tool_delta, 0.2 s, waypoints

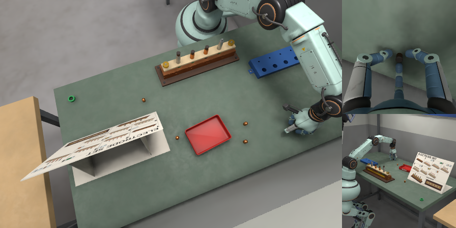R 517 744 169, 5 99 -9, 90 -1 43, 34, tips 0 -25 146, 21 13 146, -22 13 147. Base. Camera 760, -2 95 30, 100 2 0

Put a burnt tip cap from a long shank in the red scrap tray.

R499500501500500500501t500500500i501500500m499500500 B500500500
